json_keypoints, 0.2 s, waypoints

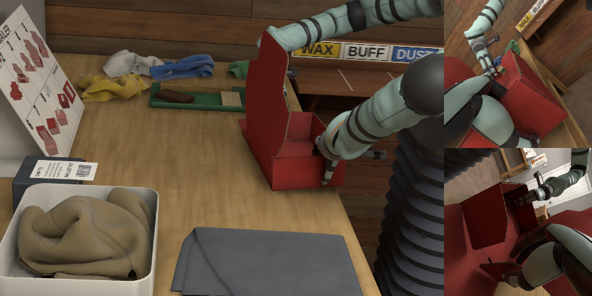R 475 -153 62, 28 28 -92, -27 94 21, 20, tips 13 23 104, 18 55 105, 3 55 105. L 374 74 36, 7 -27 -96, -22 94 -28, 24, tips 13 -7 102, 18 -46 106, 5 -41 99. Base. Camera 615 1386 645, -2 -92 -40, -100 -1 7
{"right": {"points": [442.4, -186.6, 172.6, 480.8, -171.2, 58.3, 470.1, -134.1, 66.5], "thumb": [12.9, 23.1, 104.2], "index": [17.8, 55.1, 105.5], "middle": [3.2, 55.3, 105.2]}, "left": {"points": [366.1, 106.4, 150.9, 369.2, 94.3, 29.6, 378.7, 53.6, 41.7], "thumb": [12.5, -7.4, 102.5], "index": [18.3, -45.6, 106.1], "middle": [5.1, -41.4, 98.9]}, "base": [0.0, 0.0, 0.000]}

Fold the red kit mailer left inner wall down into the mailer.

{"right": {"points": [437.8, -184.6, 199.5, 475.5, -170.2, 84.7, 465.1, -132.7, 92.9], "thumb": [12.7, 23.1, 104.2], "index": [17.8, 54.7, 105.1], "middle": [3.1, 55.2, 105.2]}, "left": {"points": [366.1, 106.4, 151.0, 370.8, 87.3, 31.8, 377.1, 60.7, 39.7], "thumb": [11.7, -11.2, 102.0], "index": [18.3, -45.7, 106.1], "middle": [4.3, -35.5, 95.4]}, "base": [-0.1, 0.1, 0.000]}
